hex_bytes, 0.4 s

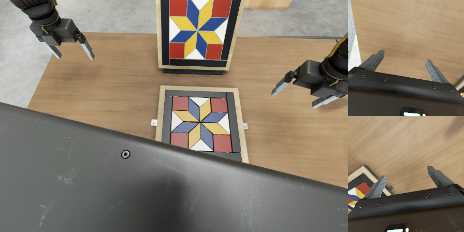R 370 413 245, 1 100 3, 94 0 -34, 110. L -354 422 426, 0 100 0, 100 0 -5, 110. Base. Head 14 66. Camera 508, 0 91 41, 100 0 0

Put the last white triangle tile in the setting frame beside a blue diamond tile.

9B8B2E8117FE7C08CD000800800800800800800004800800800800800
